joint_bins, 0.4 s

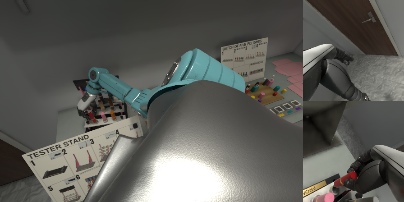R joints 25 24 11 65 54 -84 -80, 476 -367 154, 5 0 -100, 51 86 2, 11, tips 15 35 124, 21 62 126, 4 60 125. L joints 75 43 -36 119 61 -115 51, 444 235 551, 0 0 -100, -100 0 0, 96, tips 15 12 123, 21 -106 124, 4 -106 125. Torso joints 496. Base. Head -71 50. Camera 48 -73 750, 21 -61 -76, -95 -32 0

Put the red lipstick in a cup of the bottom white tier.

136 129 126 111 129 131 119 0 128 128 128 128 128 128 128 128 128 128 128 128 127 128 128 128 255 128 128 128 128 128 128 128 128 128 128 128 128 128 128 128
